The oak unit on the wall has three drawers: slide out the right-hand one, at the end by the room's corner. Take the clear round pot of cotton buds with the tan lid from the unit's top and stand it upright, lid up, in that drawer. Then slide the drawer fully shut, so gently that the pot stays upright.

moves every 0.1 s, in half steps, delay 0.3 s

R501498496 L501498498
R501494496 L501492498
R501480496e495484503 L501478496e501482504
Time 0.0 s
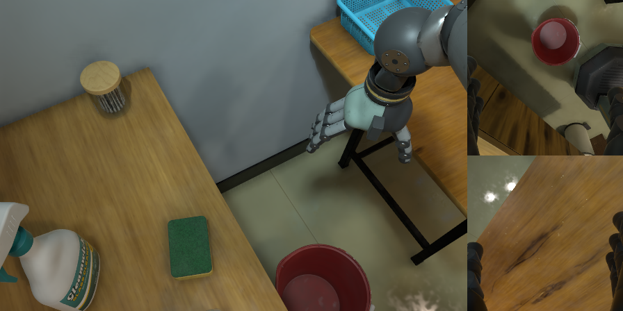C560 R678633340500600500405500530126t500425645i523574647m500574647r477574647e702568268 L544645333500600500596500470126t500576645i523426647m500426647r477426647e549554256

R501462496e497466503 L501460496e499464504
R503450497e495456503 L503448497e501454504
R501450496e487458500 L503448497e505456504
R501452496e489460501 L501452498e505458506
R501460496e497462503 L501458498e498460506
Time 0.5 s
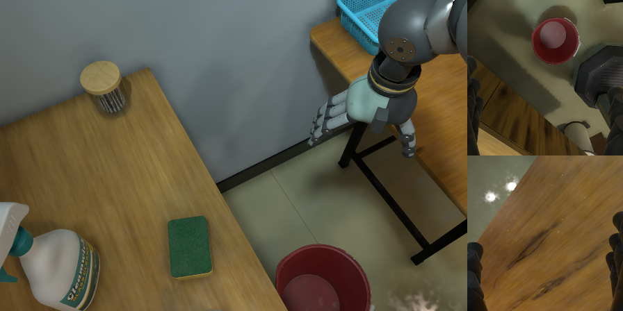C560 R678625340500600500405500530126t500425645i523574647m500574647r477574647e701562268 L544638333500600500596500470126t500576645i523426647m500426647r477426647e549548255

R501474496e508468507 L501472498e493468508
hold
hold
hold
hold
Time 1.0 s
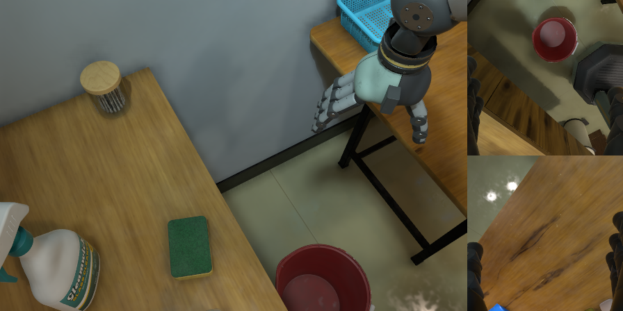C560 R678617340500600500405500530126t500425645i523574647m500574647r477574647e702552268 L544629333500600500596500470126t500576645i523426647m500426647r477426647e548538256

hold
L495512494506498502500e475516494
L487532494511496504500e445536483
L476558490519494506500e415564469
L468578488527492508500e413572458
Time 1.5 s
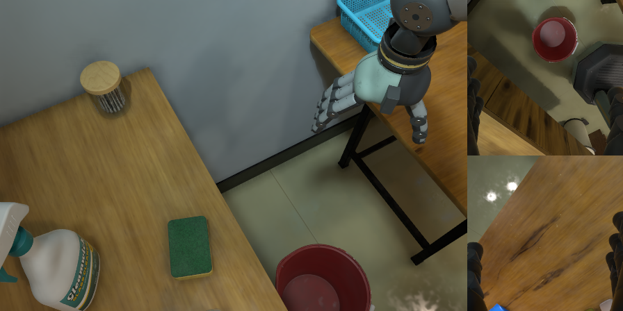C560 R678617340500600500405500530126t500425645i523574647m500574647r477574647e702552268 L544630333500600500596500471126t500576645i523426647m500426647r477426647e549539256

L462592486531492510500
R503498497 L462596486532492512500
L462600486534492513500
L462602486533492515500e467544473
L462602486532494518500e478532491
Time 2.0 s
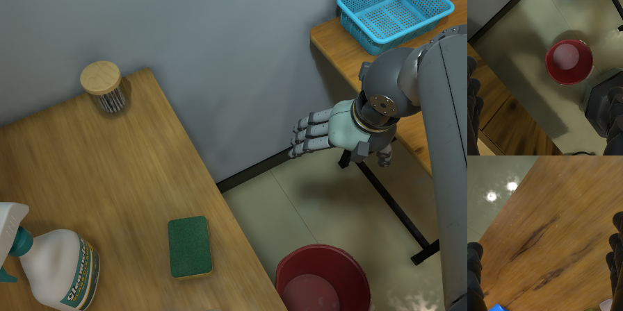C560 R677617340500600500405500530126t500425645i523574647m500574647r477574647e701552268 L535649331493597522597512478126t500576645i523426647m500426647r477426647e529553246

L461600485531494522500
L466592489526494529500
L472584495521494534500
L479582502516492536500
L484582510511490537500
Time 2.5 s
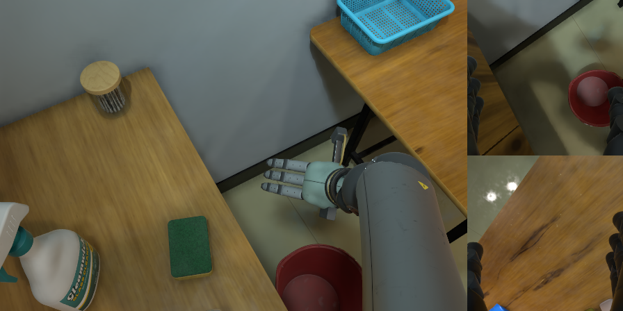C560 R678617340500600500405500530126t500425645i523574647m500574647r477574647e701553268 L524679329473583549593535491126t500576645i523426647m500426647r477426647e519568243

L493584515511488537500
L500584519511486537500
L509582518509486537500
L515578517510490535500
L516578516509492537500e539680550
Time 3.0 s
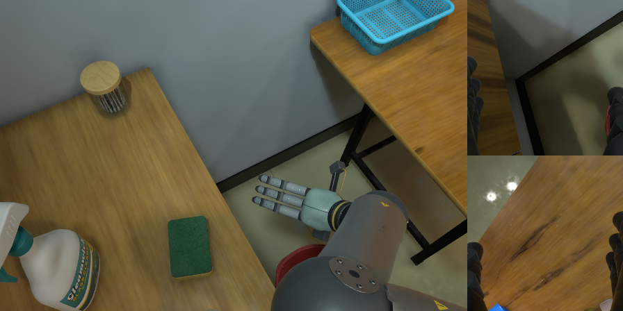C560 R678617340500600500405500530126t500425645i523574647m500574647r477574647e701553268 L520699333447565554579561504126t500576645i523426647m500426647r477426647e513589259

L508582507509492538500e553668538
L496582501507494538500
L479570500506496540500
L465560497504498541500
L450554493500500540500
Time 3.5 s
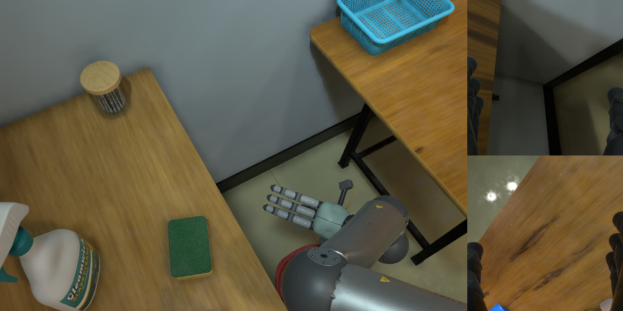C560 R678617340500600500405500530126t500425645i523574647m500574647r477574647e702553268 L522723337424537553552584516126t500576645i523426647m500426647r477426647e523640275

L430550490498502539500
L414548488499502537500
L403540482498502533500
L401532473497502529500e554546509
L403524463498500520500e531538489
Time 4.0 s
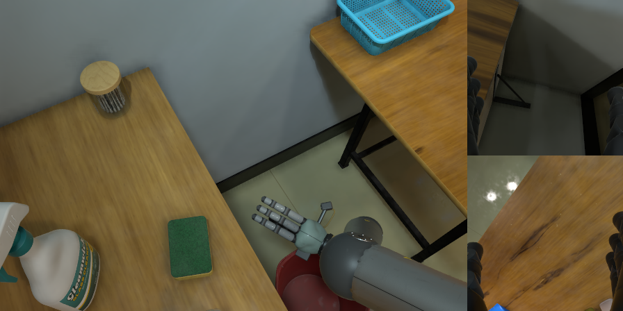C560 R678617340500600500405500530126t500425645i523574647m500574647r477574647e701553268 L507738336417506555518597517126t500576645i523426647m500426647r477426647e541657287

L404518457497498510500
L414510454497498503500
L428504454
L439496460
L448490467
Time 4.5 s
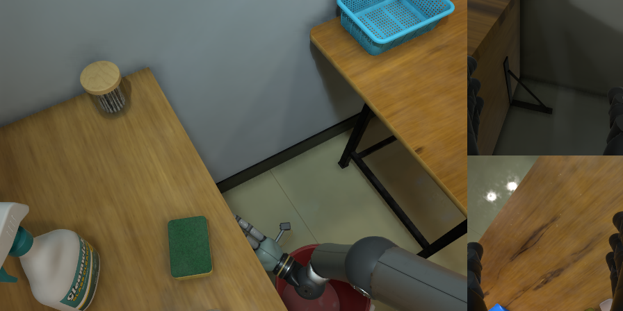C560 R678617340500600500405500530126t500425645i523574647m500574647r477574647e702552268 L484744329417492556502599516126t500576645i523426647m500426647r477426647e549665287

L463480478
L478470485
L488464492
L495468496
L499478497
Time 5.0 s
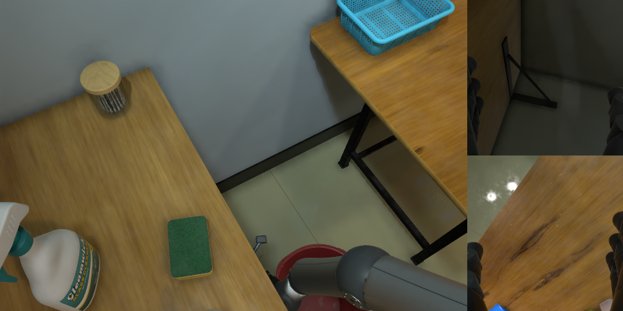C560 R678617340500600500405500530126t500425645i523574647m500574647r477574647e702552268 L470742322417493556502599515126t500576645i523426647m500426647r477426647e545665283

hold
hold
hold
hold
hold
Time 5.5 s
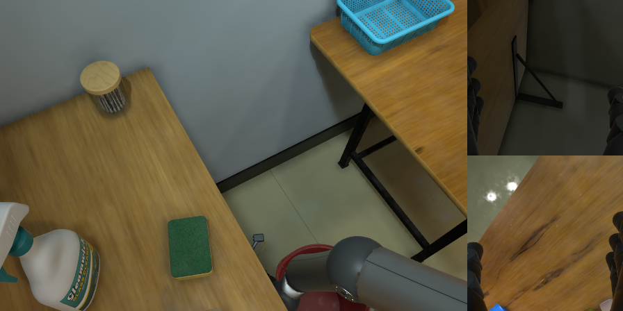C560 R678617340500600500405500530126t500425645i523574647m500574647r477574647e702552268 L469737321417493555502599515126t500576645i523426647m500426647r477426647e540659285

L503496497
L503494497
hold
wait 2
L510498503
L518498508
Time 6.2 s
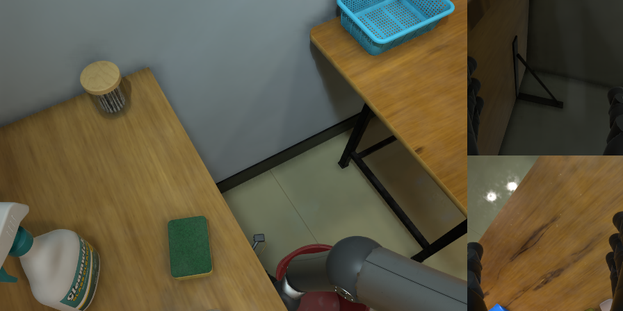C560 R678617340500600500405500530126t500425645i523574647m500574647r477574647e702552268 L469736321417493555502599515126t500576645i523426647m500426647r477426647e540658285

L526498512
L531496514500502500500
L542494520i500498499
L552494527
L568496538501502503500i500496498
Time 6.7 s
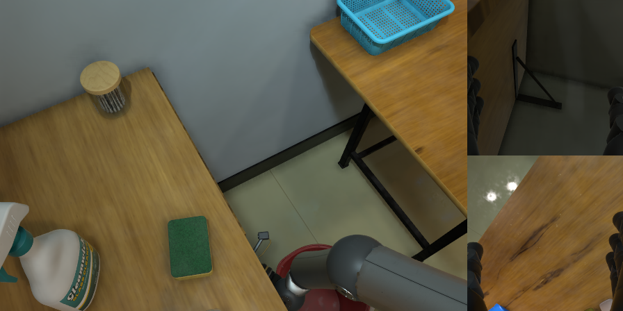C560 R677617340500600500404500530126t500425645i523574647m500574647r477574647e702552268 L473737323417493556502599515126t500576645i523428647m500426647r477426647e540658285

L580496546i500495498
L587496548499502502500
L590494547500502500500i500495498e515504511
L592492548500504500500
L589492549
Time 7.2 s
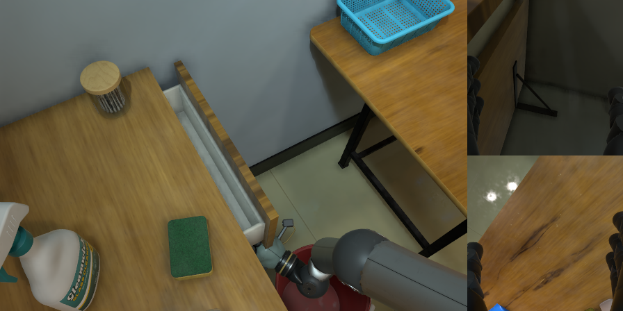C560 R678617340500600500405500530126t500425645i523574647m500574647r477574647e702552268 L492737333419493558502599516126t500576645i523427647m500426647r477426647e544659288

L589494549i500494497
L586496548498502499500
L584498545498504499500i500494497
L582498540
L573498535500502500500i500495498
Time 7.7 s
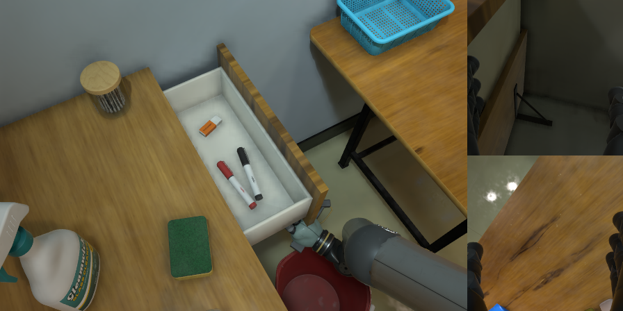C560 R678617340500600500405500530126t500425645i523574647m500574647r477574647e702552268 L514737345420493559503599516126t500576645i523428647m500426647r477426647e549662290

L561498527
L545496518500502500500
L532496512
L516496503
hold
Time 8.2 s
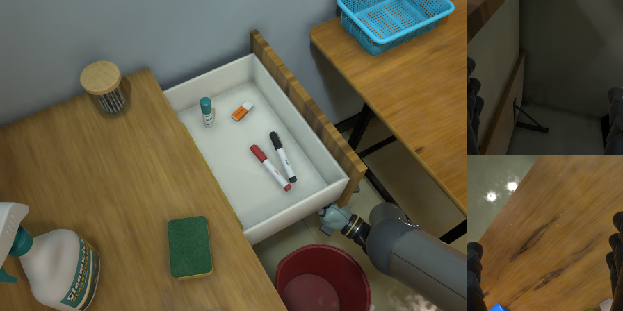C560 R678617340500600500405500530126t500425645i523574647m500574647r477574647e702552268 L533737355421493561503599516126t500576645i523424646m500426647r477426647e560666295

Li500498499
hold
L501498496
L502512492498500499500i500499499
L503528482497500495500t500498500i500502500m500502500r500502500
L508536463497500484500t500495500i500507501m500505500r500505500
L510534447494500473500t500492500i500510501m500508500r500508500
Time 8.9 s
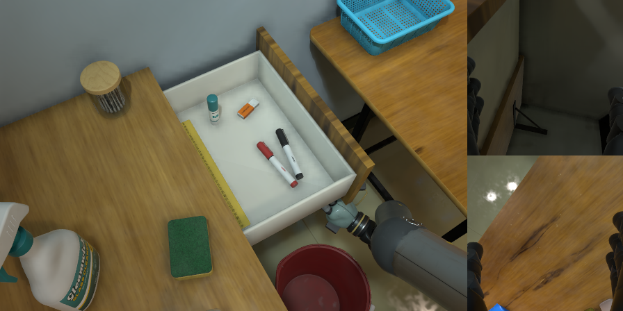C560 R678617340500600500405500530126t500425645i523574647m500574647r477574647e702552268 L535737356421493561503599516126t500576645i523424646m500426647r477426647e562667295

L513524437490498465500t500490500i500512501m500510500r500510500
L514510435491496463500t500496501i500502500m500501500r500501500
L513496439491496463500t500486503i500506502m500506502r500506502
L510488442489496463500t500502500i500501500m500501500r500501500
L508482442489494463500t500499499i500504500m500503500r500503500
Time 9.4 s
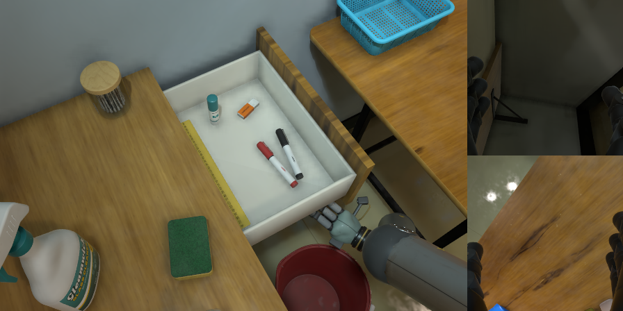C560 R678617340500600500405500530126t500425645i523574647m500574647r477574647e701552268 L537746344422514561525596509113t500567645i523436647m500436647r477436647e551665289

L508478440489492463500t500501498i500502499m500501499r500501499
L507472444488492465500t500499500i500499500m500499500r500499500
L506466447486492464500t500484502i500507501m500507501r500507501
L503462451486492464500t500500499i500500499m500500499r500500499e439436454
L500456452486492466500t500497500i500501500m500501500r500501500e444432457
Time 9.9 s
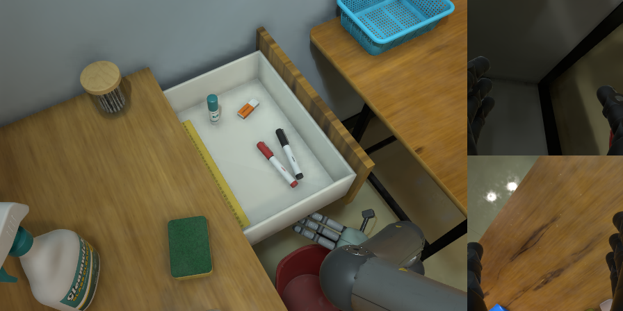C560 R678617340500600500405500530126t500425645i523574647m500574647r477574647e702552268 L540744328429547553556583502108t500564646i523439647m500438647r477438647e531654277

L497450455486490466500t500489500i500505501m500505501r500505501e451420474
L493446456484490465500t500504499i500498500m500499500r500499500e459388489
L490442459484488465500
L489438463483488467500i500496499
L487432467483486467500m500498499r500498499
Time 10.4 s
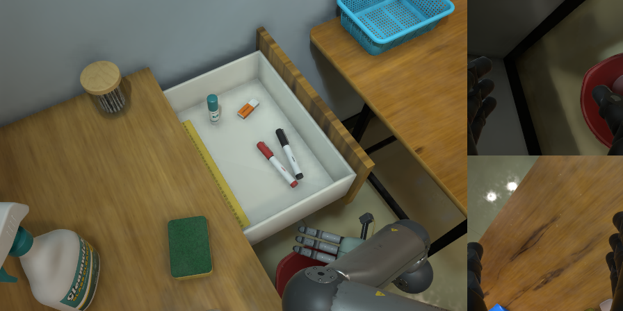C560 R678617340500600500405500530126t500425645i523574647m500574647r477574647e701552268 L540734316444571542578563498099t500558646i523441647m500440647r477440647e519639269

L484426470482486465500
L481416475484484465500
L477408478486480466500
L479400481489476469500
L480392483489472474500e537386428
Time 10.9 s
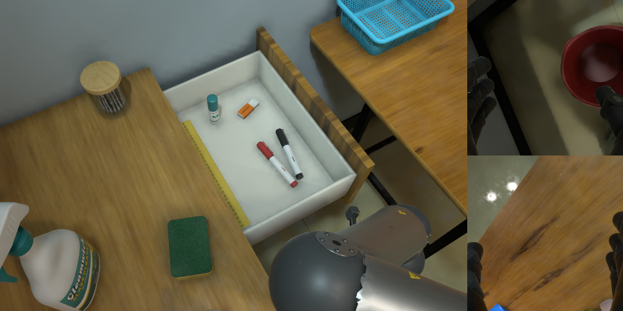C560 R678617340500600500405500530126t500425645i523574647m500574647r477574647e701553268 L537718306465591524593536500105t500562645i523439647m500439647r477439647e514597268

L477392495492470479500
L468392509497468484500
L459394525501466490500
L453398538503466497500e517472459
L446406546506466502500e503494471
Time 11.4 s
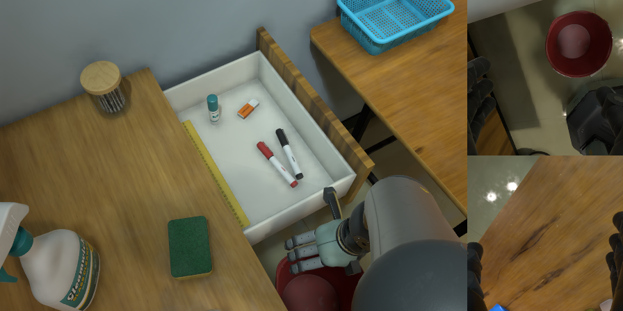C560 R678617340500600500405500530126t500425645i523574647m500574647r477574647e701552268 L533692302486599509597512519106t500563645i523439647m500439647r477439647e524561253

L441416548507468504500e491510482
L436424549510470507500e489514494
L433430552512472508500e496506507
L433436554513474511500
L433438559515476513500
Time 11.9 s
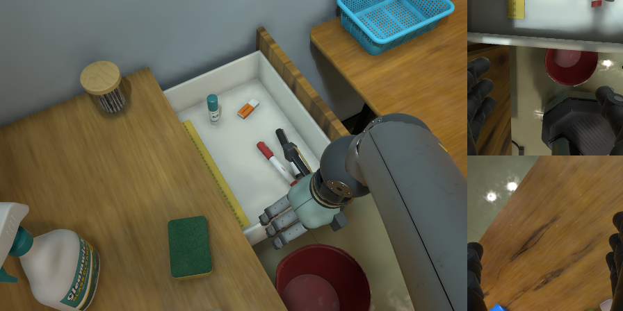C560 R678617340500600500405500530126t500425645i523574647m500574647r477574647e701553268 L519666312486599509587508548106t500563645i523439647m500439647r477439647e528554241

L431446560516480516500
L422448561518482516500
L419452556518484516500
L419456552520484517500
L419460552521488519500
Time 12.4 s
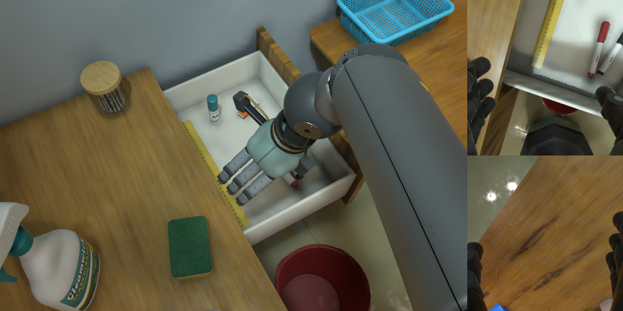C560 R678617340500600500405500530126t500425645i523574647m500574647r477574647e701553268 L498648330472594517571508569106t500563645i523439647m500439647r477439647e529554247

L417464549521490519500
L415466551521492519500
L413472550521494521500
L415478549521494521500e493522536
L422488547519496519500
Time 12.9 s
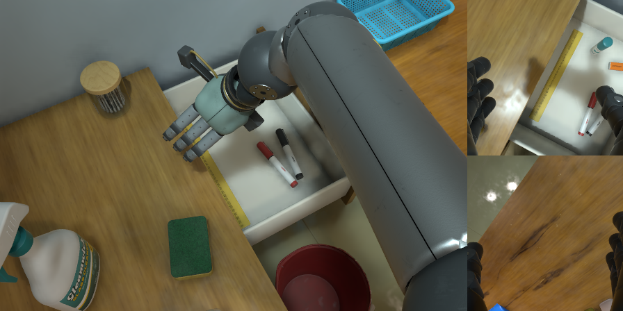C560 R678617340500600500405500530126t500425645i523574647m500574647r477574647e701553268 L478638344457586528562505578106t500563645i523439647m500439647r477439647e528556253

L425498546516498516500
L430510543513500512500
L447518534508500509500
L466520523
L484510510
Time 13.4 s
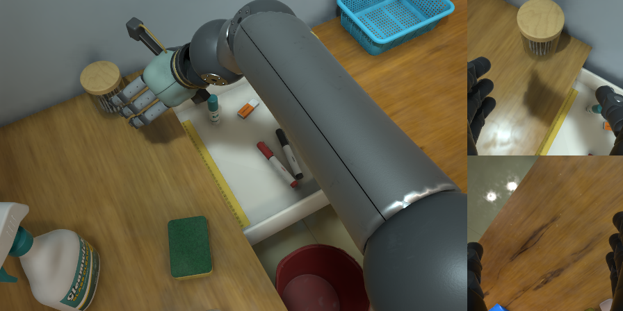C560 R678617340500600500405500530126t500425645i523574647m500574647r477574647e702553268 L455634358443572539558501582106t500563645i523439647m500439647r477439647e526563263

hold
L503496497
hold
L500502500
L488512505
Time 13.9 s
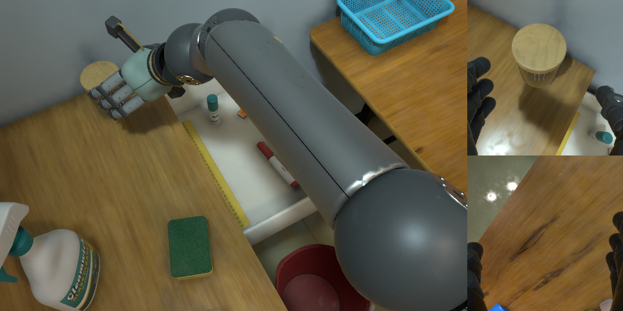C560 R678617340500600500405500530126t500425645i523574647m500574647r477574647e702552268 L446637364441569541557501582106t500563645i523439647m500439647r477439647e524570269

L476524509
L461536517
L452544525
L458542520
L470532516t500498500i500501500m500501500r500501500
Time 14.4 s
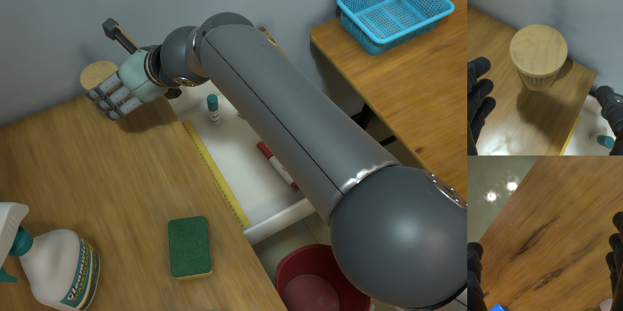C560 R678617340500600500405500530126t500425645i523574647m500574647r477574647e702553268 L443640366441569541557500582106t500563645i523439647m500439647r477439647e524573272

L477520512t500495500i500504500m500505500r500505500
L483516507
L491510501i500504500
Lt500497500i500501500
Lt500487501i500506501m500506501r500506501
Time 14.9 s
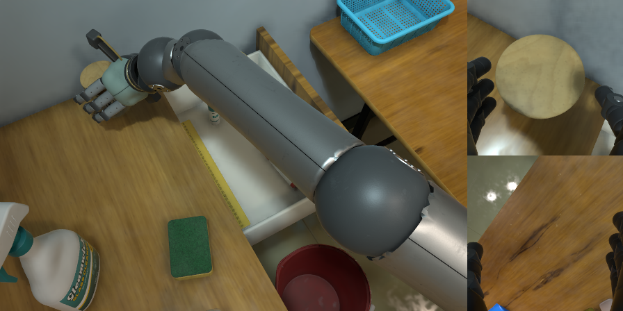C560 R678617340500600500404500530126t500425645i523574647m500574647r477574647e702552268 L433651372441569541557501582103t500561645i523440647m500440647r477440647e525587284

Lt500500499i500502500m500502500r500502500
Lt500499500i500505500m500505500r500505500
Lt500499499i500506499m500507499r500507499
Lt500493500i500509500m500510500r500510500
Lt500490500i500511500m500511500r500511500
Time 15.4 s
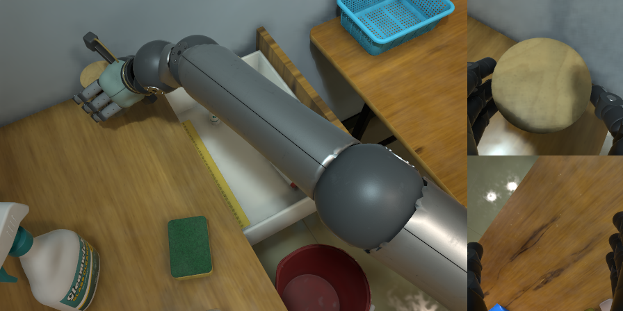C560 R678617340500600500405500530126t500425645i523574647m500574647r477574647e702552268 L431652373441569541558500582088t500553646i523445647m500447647r477447647e526589286

Lt500491500i500512500m500511500r500511500
Lt500492500i500512500m500512500r500512500
Lt500493500i500511500m500505500r500505500
Lt500505500i500505500m500499500r500501500
Lt500499500i500501500m500502500r500502500
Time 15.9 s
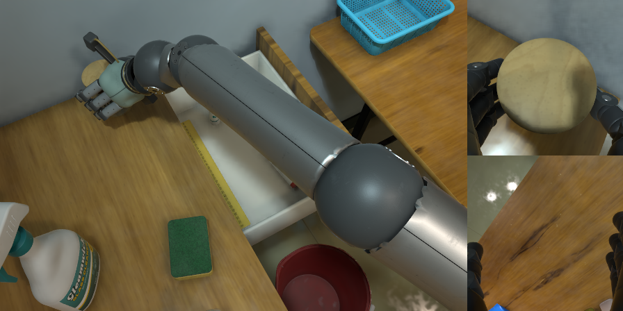C560 R678617340500600500405500530126t500425645i523574647m500574647r477574647e702552268 L431652373441569541558500582069t500547645i523459647m500459647r477460647e526589286

Lt500485499i500506499m500509499r500509499
L503486497t500470494i500513497m500516497r500515497
L503476497t500464491i500516496m500519496r500518496
L504464495t500466492
L504456493t500465491i500518496m500521496r500521496
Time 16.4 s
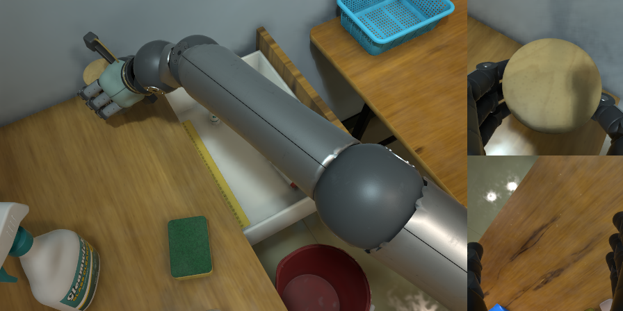C560 R678617340500600500405500530126t500425645i523574647m500574647r477574647e702552268 L431652373441569541558500582066t500546645i523466647m500462647r477464647e526589286

L504460495t500465492
L503470497
hold
hold
L504496495
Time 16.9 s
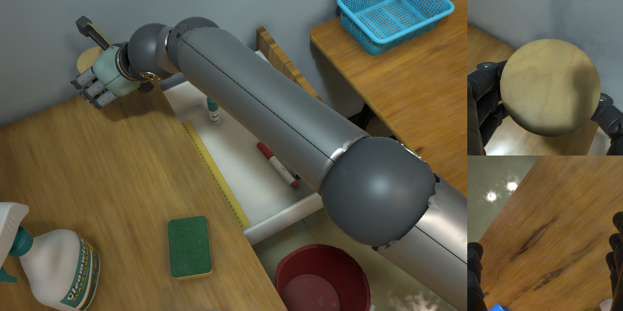C560 R678617340500600500405500530126t500425645i523574647m500574647r477574647e702552268 L432644373441569542558500582065t500545645i523466646m500462646r477464647e526586285

hold
hold
hold
hold
L504496495
L504496493
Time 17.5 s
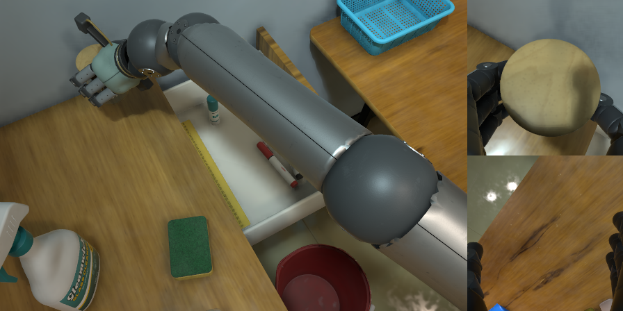C560 R678617340500600500405500530126t500425645i523574647m500574647r477574647e702552268 L432643373441569541557500582065t500545645i523466646m500462646r477464647e527585286

hold
hold
hold
L519496493
L538496491502502501500
L561494486502504501500
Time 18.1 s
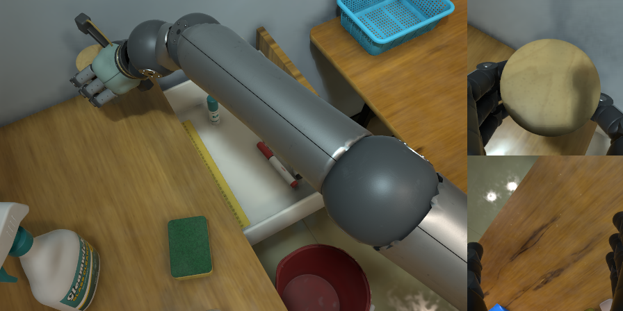C560 R678617340500600500405500530126t500425645i523574647m500574647r477574647e702552268 L432643372441569541558500582065t500545645i523466646m500462646r477464647e527585285

L579494481500506500500
L593496479498506499500
L601498477500506500500
L608500477500506500500
L611500474498506499500
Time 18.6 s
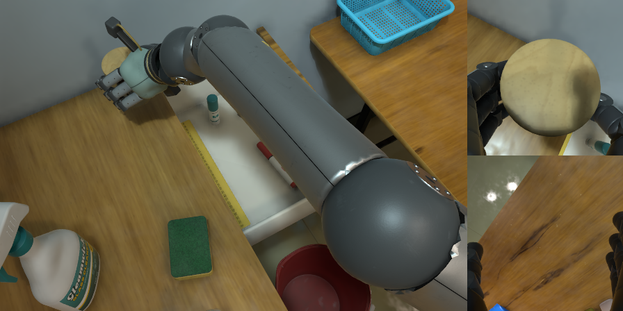C560 R678617340500600500405500530126t500425645i523574647m500574647r477574647e702552268 L446643370442568544560500580065t500545645i523466646m500462646r477464647e524576275

L611500474498506499500
L610500476501506498500
L603514478501506498500
L594534481498506499500
L571562489
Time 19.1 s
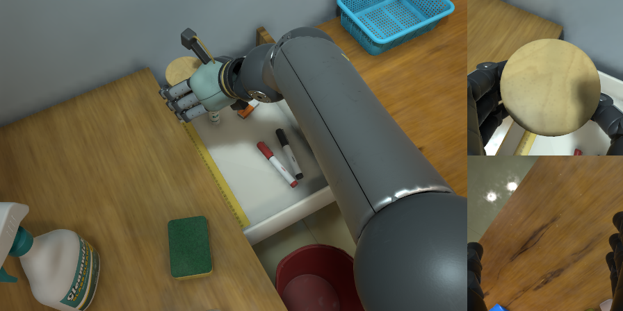C560 R678617340500600500405500530126t500425645i523574647m500574647r477574647e701553268 L475643364444568547564501576065t500545645i523466646m500462646r477464647e525564262

L546584494500502500500
L522596496
L505594497
L498596499
L500598500
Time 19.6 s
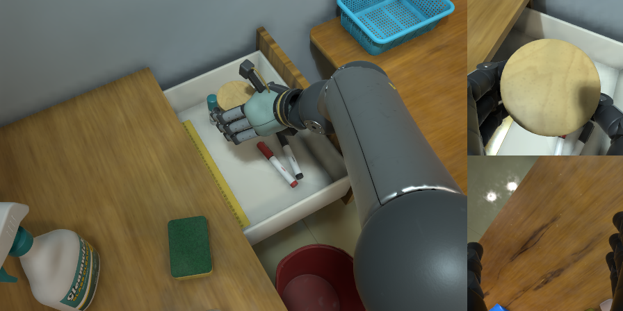C560 R678617340500600500405500530126t500425645i523574647m500574647r477574647e701553268 L494662360446568549567501574065t500545645i523466646m500462646r477464647e524567264

L503590497
L502574492
L502550492
L504532495
L503520499
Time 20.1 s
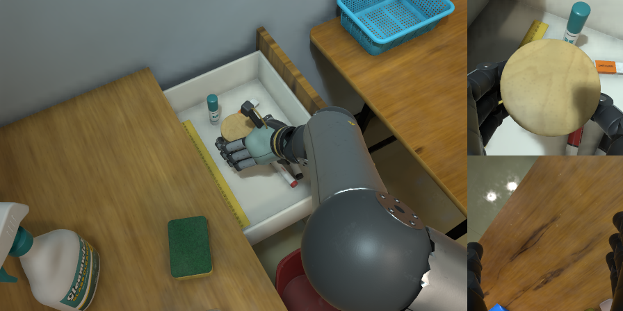C560 R678617340500600500405500530126t500425645i523574647m500574647r477574647e702552268 L494687360446569549567501574065t500545645i523466646m500462646r477464647e519584271

L501516496
L501508496
hold
hold
Lt500468493i500516497m500519497r500519496
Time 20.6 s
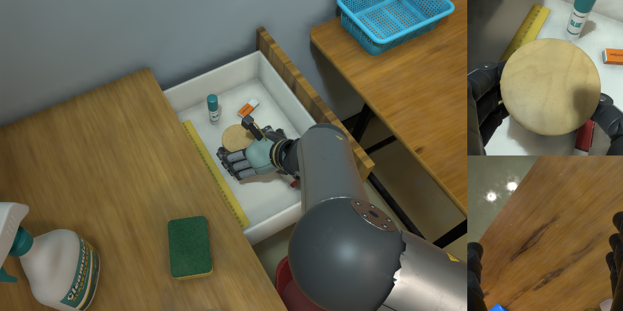C560 R678617340500600500405500530126t500425645i523574647m500574647r477574647e702552268 L494693360446568549567500574065t500545645i523466646m500462646r477464647e518589272

Lt500485499i500507499m500509499r500508499
Lt500501500i500500501m500500501r500500501
Li500499500m500499500r500499500
L501502496
Lt500499500i500499500m500499500r500499500
Lt500501500i500498500m500498500r500498500
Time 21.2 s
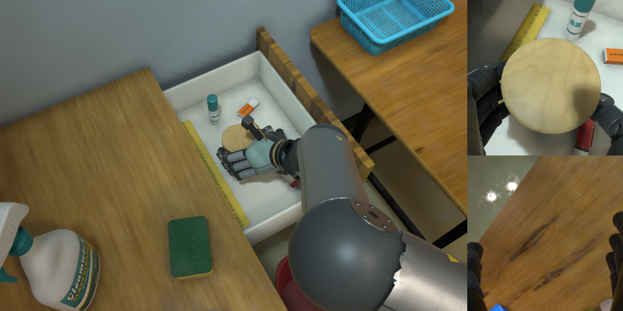C560 R678617340500600500405500530126t500425645i523574647m500574647r477574647e701553268 L494693360446568549567501574068t500547645i523464647m500461647r477463647e518589272

Lt500505500i500493500m500493500r500493500
Lt500509500i500486500m500490500r500488500
Lt500512500i500485500m500489500r500486500
Lt500508500i500488500m500491500r500489500
Lt500504500
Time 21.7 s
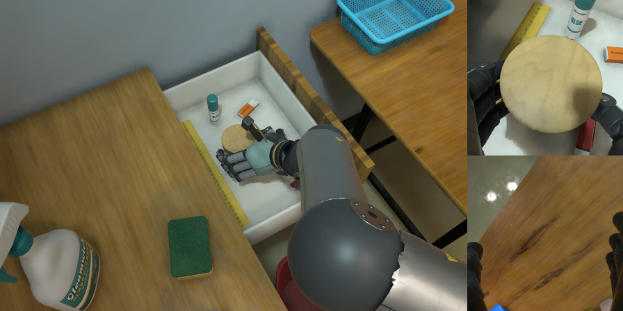C560 R678617340500600500405500530126t500425645i523574647m500574647r477574647e701553268 L494694360446569549567501574074t500549645i523460647m500457647r477459647e518589272

Lt500499500
hold
Lt500498500m500500499r500500499
L501486496t500502500i500497500m500497500r500497500
L504468495t500506500i500493500m500493500r500493500
L512442495499498497500t500507500r500493500
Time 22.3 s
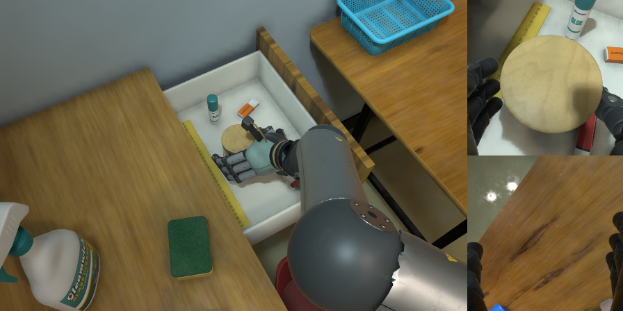C560 R678617340500600500405500530126t500425645i523574647m500574647r477574647e702552268 L494694360446568549567501574092t500556645i523446647m500446647r477446647e518589272

L523418495500496494500
L540404500499492489500
L557406505498488485500
L576416511498482480500
L588432515499478477500
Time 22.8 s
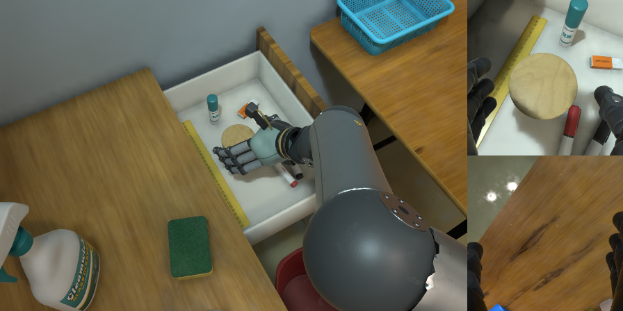C560 R678617340500600500405500530126t500425645i523574647m500574647r477574647e702552268 L499678359447571547565498576104t500562645i523440647m500440647r477440647e521577269

L595444524500474475500e529488549
L597454531498472474500e547476565
L599464538500472475500e559470571
L598468543501474477500
L594478546505474478500
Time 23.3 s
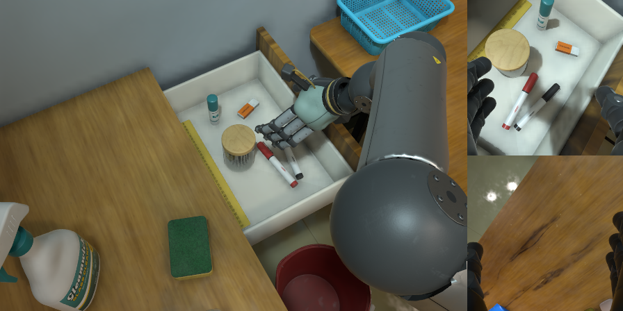C560 R677617340500600500405500530126t500425645i523574647m500574647r477574647e701553268 L519661364454580538549487586105t500562645i523440647m500440647r477439647e525573273

L593492552506472481500
L588518555509472484500
L580544552510474488500
L560558542511478491500
L537562528508486494500
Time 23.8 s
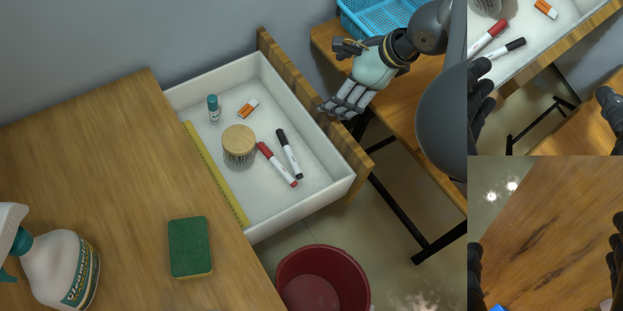C560 R678617340500600500405500530126t500425645i523574647m500574647r477574647e701553268 L547658378462588529519477595105t500562645i523440647m500440647r477439647e546566295

L514554515505492497500
L500542506504496499500
L496522501
hold
hold
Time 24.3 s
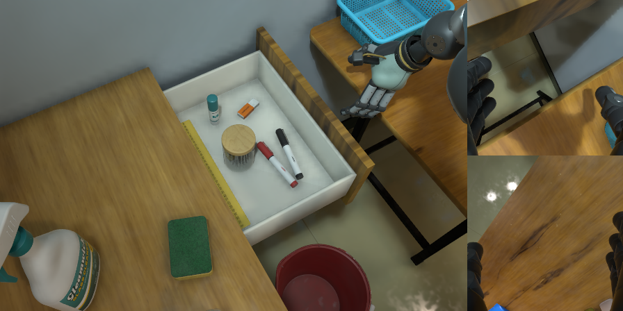C560 R678617340500600500405500530126t500425645i523574647m500574647r477574647e701552268 L556673386462588529505470595105t500562645i523440647m500440647r477439647e556573306

hold
hold
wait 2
L501498498
hold
hold
